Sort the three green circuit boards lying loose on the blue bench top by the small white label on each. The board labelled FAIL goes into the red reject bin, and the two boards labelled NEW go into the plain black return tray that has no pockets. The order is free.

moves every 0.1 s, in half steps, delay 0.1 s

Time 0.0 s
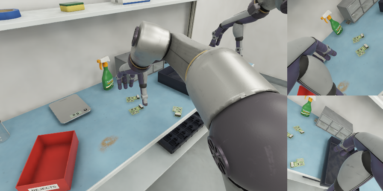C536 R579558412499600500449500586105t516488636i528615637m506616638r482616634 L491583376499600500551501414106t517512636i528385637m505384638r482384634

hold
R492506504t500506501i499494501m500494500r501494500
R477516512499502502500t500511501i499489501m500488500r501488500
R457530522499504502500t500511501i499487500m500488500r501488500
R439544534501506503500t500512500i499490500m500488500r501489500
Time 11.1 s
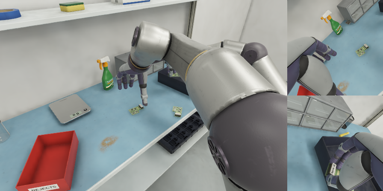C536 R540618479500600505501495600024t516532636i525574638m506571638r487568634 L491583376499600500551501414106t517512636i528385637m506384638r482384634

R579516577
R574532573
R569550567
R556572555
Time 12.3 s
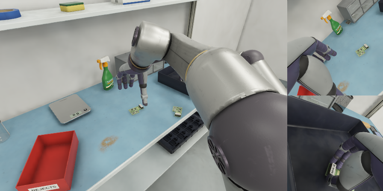C536 R564647503500600505501495600024t516532636i524574638m506571638r487568634 L491583376499600500551501414106t517512636i528385637m505384638r482384634

hold
Rt501508498i499493498m500497499 L502510515t500495501i499505501m500506500r501506500
R500498500t500501500i500501500m500501500 L501522536t500489501i499511501m500511500r501511500
Rt500499500r500501500 L503538559t500489501i499513501m500512500r501512500
Rt500499500i500502500m500502500r500502500 L504548576502500501500t500488500i499511500m500512500r501512500
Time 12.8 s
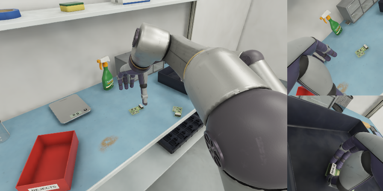C536 R564646503500600505501495600026t516531636i525575638m505572638r487568634 L492586381499600500551501414095t517504637i528393639m505392638r483392634

Rt500498500i500502500m500502500r500503500 L506554588t500489500i499510500m500512500r501512500
R500496500t500497500i500502500m500503500r500504500 L505556592504500501500t500489500i499509500m500512500r501512500
R500484500t500491500i501507500m500509500r499510500 L505560594t500488500i499510500m500512500r501512500
R500468500t501490500m500510500r499510500 L505562594t500489500i499509500m500511500r501511500
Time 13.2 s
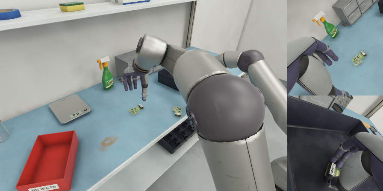C536 R564646503500600505501495600030t516529636i525577638m506574638r486571634 L493597398499600501550501414071t517493637i527404639m506405638r484405634

R501448498r499511500 L505564592503500503500t500492500i499509500m500505500r500505500
R503430497t501505501i499494500m500496500r500498500 L506564590t500498500i500504500m500504500r500504500
R505412491t500506501i499494500m500495500 L505566587504500501500t500498500i500504500
R507408485t500506500i499493499m500495500 L503572585t500495499i500505499m500504499
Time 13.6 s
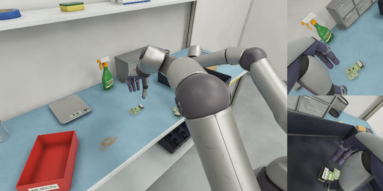C536 R564633503500600506501494600040t517523637i525580638m506580638r486580634 L494612420498600502550503414051t517483637i526415639m506415638r485415634

R510408474m500499500 L503576572t500499500i500502500m500501500
R513424466t500508498i500494499m500497499 L503578559504500501500
R514444467t500501500i500499500m500499500 L501566536t500501500i500498500
R512466474t500507498i500496499m500497499 L500550515
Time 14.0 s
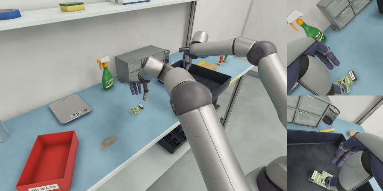C536 R567615497500600506501494600028t517530636i524573637m505576637r486576634 L495629434498600503550504414047t517481637i525417638m505417638r485416634

R507484485t500497501i500502501m500499501 L499524504
Rt500503500i500498500m500499500 L500508500
Rt501507498i500496499m500498499
R500500500t500498500i500501500m500499500
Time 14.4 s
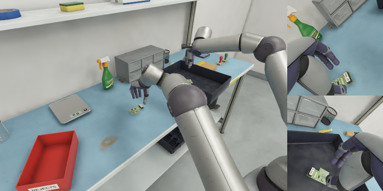C536 R568612494500600505501495600026t517531636i524573638m506575638r486576634 L495633435498600504550505414047t517480637i525416638m505417638r485416634

Rm500500501
Rt499493502m500501501
L497508503
L495524509
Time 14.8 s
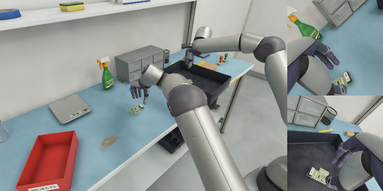C536 R568612494500600505501495600028t517529636i525574638m505575638r486576634 L495633435498600504550505414047t517480637i525416638m505417638r485416634

L493542515499498502500
L493556515
L495554511
L496542505
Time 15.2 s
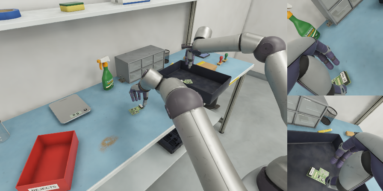C536 R568612494500600505501495600030t516528637i525574638m506575638r486576634 L494642438497600504551505414048t517480637i525416638m505417638r485416634

L499528502t500495500i499506500m500506500r501506500
L500514500t500489500i499512500m500511500r501512500
L500504500t500488500i499512500m500512500r501512500
Lt500490500i499506500m500505500r501506500
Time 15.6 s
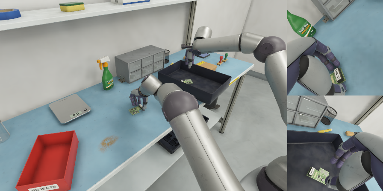C536 R568612494500600505501495600030t516528637i525574638m505575638r486576634 L493648439497600504551505414038t517476637i525422638m506422638r486421634

Lt500501500m500502500r500505500
L500502500t500495498i500505498m500501499r500504500
Lt501488496i499510497m500504498
Lt502481495i499512497m500505498
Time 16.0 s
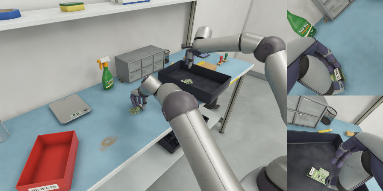C536 R568612494500600505501495600030t516528637i525574638m506575638r486576634 L493648438497600504551505414028t517472637i524427638m506428638r487430634

Li499511497r500501500
Li499513496m500504499r500502500
Lt502483495i499514496m500504499
L500492500
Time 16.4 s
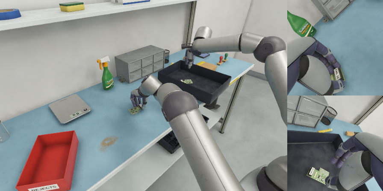C536 R568612494500600505501495600030t516528637i525574638m505575638r486576634 L493648438497600504551505414024t516469636i524428638m506430637r487433634

L500476500
L495452494
L484432483
L468424467500502500500
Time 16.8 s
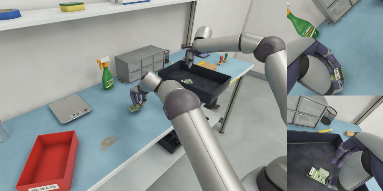C536 R568612494500600505501495600030t516528637i525574638m505575638r486576634 L493641437497600504551505414024t516469636i524427638m505430637r487434634

L451430449500506500500
L435444432500508500500
L429460426500508500500
L425472423500508500500
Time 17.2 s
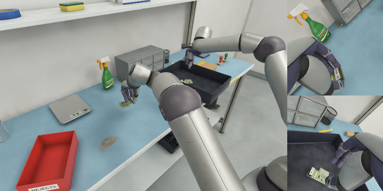C536 R568612494500600505501495600030t516528637i525574638m506575638r486576634 L481627426497600505547506412024t516469636i524427638m505430637r487434634

L424480420500510500500
L424486420498510499500
L422492420499510497500
L424496420501510498500
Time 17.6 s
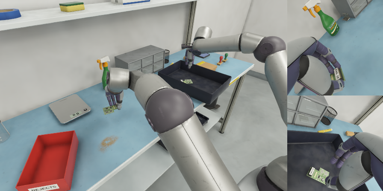C536 R568612494500600505501495600030t516528637i525574638m506575638r486576634 L464623408498600505541506409024t516469636i524427638m506430637r487434634

L422498420500510500500
L422498420499510502500
L422498420498510499500
L422498420500510500500
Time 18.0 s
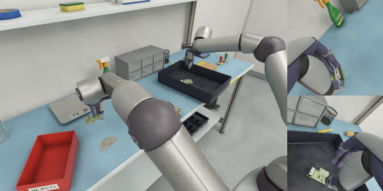C536 R568612494500600505501495600030t516528637i525574638m505575638r486576634 L448623391498600506534506406024t516469636i524427638m505430637r487434634

L422500421500510500500
L422498420500510500500
L422500420498510499500
L424500422498510499500
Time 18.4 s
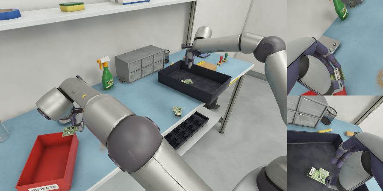C536 R568612494500600505501495600030t516528637i525574638m506575638r486576634 L429623371499600506526506404024t516469636i524427638m506430637r487434634

L425500425500510500500
L438500435500508500500
L455500450500506500500
L473500473
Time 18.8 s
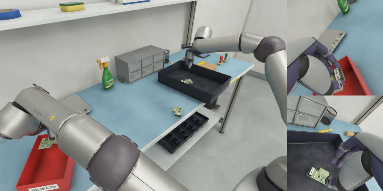C536 R568612494500600505501495600030t516528637i525574638m505575638r486576634 L415623357499600506520506402024t516469636i524427638m505430637r487434634

L487500488
hold
hold
Lt504483496i499515496
L501508503
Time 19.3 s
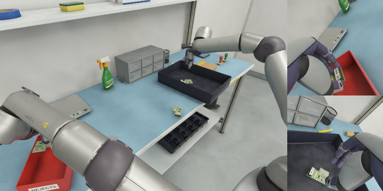C536 R568612494500600505501495600030t516528637i525574638m506575638r486576634 L414623355499600506520506402024t516469636i524427638m505430637r487434634

L499526502
L500550500
L500576500
L500582500497500501500
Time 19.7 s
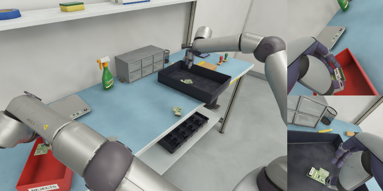C536 R568612494500600505501495600030t516528637i525574638m505575638r486576634 L414628356499600506520506402024t517469637i524427638m506430637r487434634

L500574500
L500556500
L500542500
L500524500
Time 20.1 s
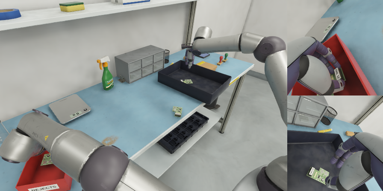C536 R568612494500600505501495600030t516528637i525574638m505575638r486576634 L414644356499600504519505402024t517469637i524427638m505430637r487434634

Lt502483495m500503500
L500502500
hold
hold
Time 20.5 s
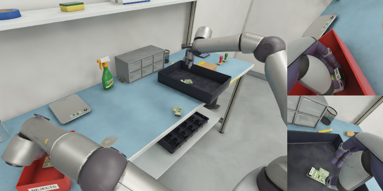C536 R568612494500600505501495600030t516528637i525574638m506575638r486576634 L414647356499600504519505402024t517469637i524427638m506430638r487434634

R496504484500502500500 L500498500t501491498i499508498m500501499
R490508465500504500500 Lt500501500i500500499m500500499
R482514444502506501500 L500498500i500499500m500499500r500499500
R479522426503506499500 Lt500501500i500498500m500498500r500498500
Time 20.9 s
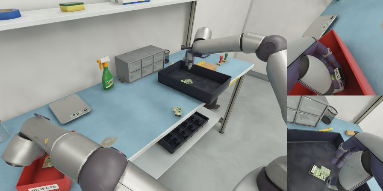C536 R567613489500600506503494600030t516528637i525574638m506575638r486576634 L414647356499600504519505402026t517471637i524426638m505430637r487434634

R475524411503508499500 Lt500502500i500498500m500497500r500497500
R472524408502510501500 L500498500t500503500i500498500m500497500r500496500
R471524405502510501500 L500486500t500508500i501493500m500491500r499490500
R471526403500510500500 L500470500t500509500i501492500m500489500r499490500
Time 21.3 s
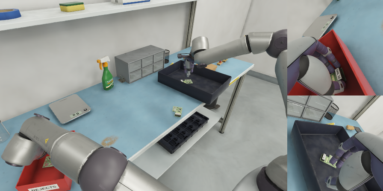C536 R561618470501600508510492599030t516528637i525574638m506575638r486576634 L414647356499600504519505402031t517473637i525424638m506427637r487430634

R474526406500510500500 L503450499r499489500
R473528406500510500500 L505434497t499500500i500501499m500499500r500495500
R473526406501510498500 L513420493t500503500i500497499m500496500r499493500
R471526405501510498500 L518412489t500508500i501492500m500492500r499490500
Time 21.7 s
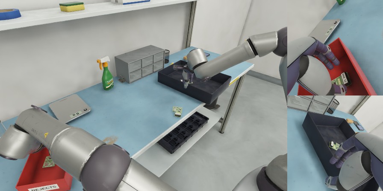C536 R556623452501600510516490598030t516528637i525574638m505575638r486576634 L414637355499600505519505402047t517480637i525417638m506417637r485418634

R473526406500508500500 L529412482m500491500
R472526408500508500500 L536420478
R473524410501510498500 L544428474
R473524418501510498500 L544442472
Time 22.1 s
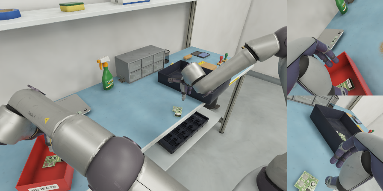C536 R550629432502599511523489597030t516528637i525574638m506575638r486576634 L420618352499600505520505402061t517487637i526410638m506409638r485409634

R480518435 L539456476
R488512459500504500500 L526474485
R494506479 L515490492
hold
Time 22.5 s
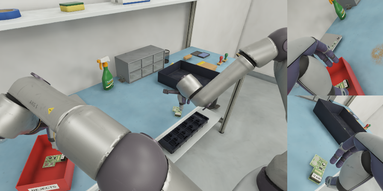C536 R546633417503599512528487595030t516528637i525574638m506575638r486576634 L428608347498600505520505402062t517488637i526409638m506409638r485409634

L500500500
hold
R499504502 L500500500
R494516505
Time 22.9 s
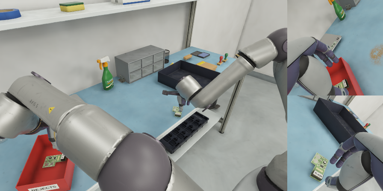C536 R545633417503599512528488595030t516528637i525574638m506575638r486576634 L429608346499600505520505402062t517488637i526409638m506409638r485409634

R491534508
R489550509498500499500
R489556509
R494548506
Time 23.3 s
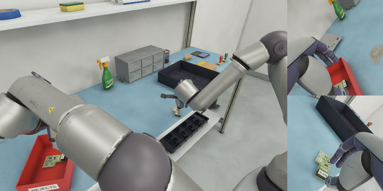C536 R544640418504599511528488595030t516528637i525574638m506575638r486576634 L429608346499600504520505402062t517488637i526409638m505409638r485409634

R499536502t500504500i500498500m500497500r500496500
R500520500t500506500i500496500m500495500r501494500
R500508500t500506500i500496500m500495500r501494500
Rt500505500i500496500m500495500r501494500
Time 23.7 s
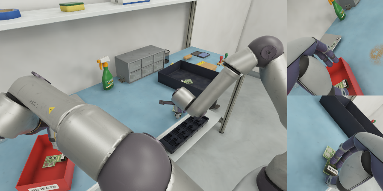C536 R543648419504599511528488595023t516532637i524572638m506571638r486571634 L429608346499600504520505402062t517488637i526409638m505409638r485409634

Rt500505500i500496500m500495500r501494500
Rt500505500i500496500m500495500r501494500
Rt500505500i500495500m500495500r501494500
Rt500500499i500495500m500494500r501494500
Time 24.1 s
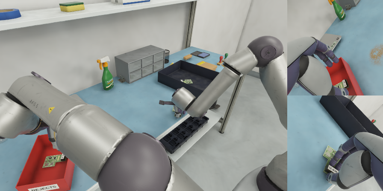C536 R543648419504599511528488595013t517537637i524567638m506566638r487565634 L429608346499600504520505402062t517488637i526409638m506409638r485409634

Rt500500499i500495500m500500499r501494500
Rt500507498i500499499m500498499r500499500
Rt501516496i500497498m500498498
R500498500t502523493i499493497m500494498
